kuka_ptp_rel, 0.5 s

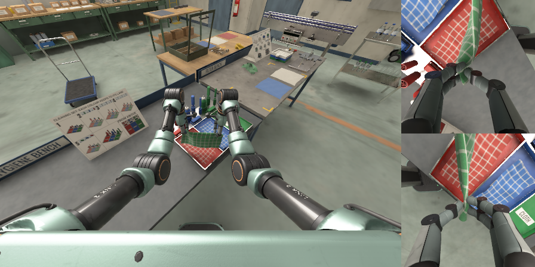R joints 42 -14 62 -4 -107 9, 594 -92 182, -5 11 -99, 100 0 -5, 6, tips 0 -18 148, 12 5 144, -12 4 145. L joints 43 -15 61 -4 -107 9, 596 90 185, -5 -11 -99, -100 0 5, 0, tips 0 1 145, 12 -11 147, -12 -12 146. Torso joints 860. Base. Head 0 52. Camera 119 4 775, 62 0 -79, 0 -100 0

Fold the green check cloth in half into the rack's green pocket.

R: PTP_REL {A1 -1.22, A2 -0.44, A3 2.65, A4 -0.65, A5 -1.16, A6 -0.20}
R: GRIP(5.4)
L: PTP_REL {A1 -1.31, A2 -0.30, A3 2.81, A4 -0.51, A5 -1.22, A6 -0.30}
SET_base({forward 106.0, left -13.4, turn_left -6.72})
